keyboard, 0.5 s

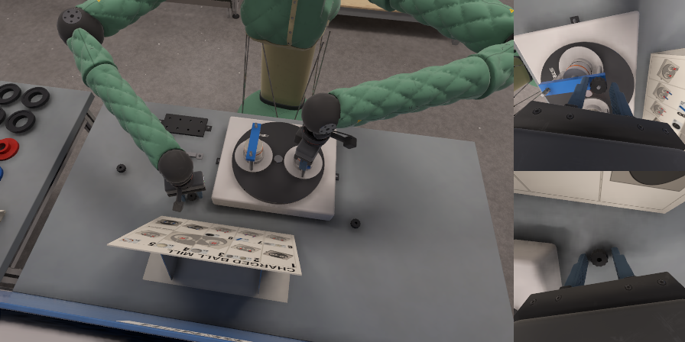R -207 889 355, 0 100 0, -98 0 -20, 44. L 144 720 398, 1 100 1, -51 1 -86, 39. Base. Camera 903, 0 89 45, 100 0 0

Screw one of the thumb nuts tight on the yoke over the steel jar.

L> w1 e1 x39
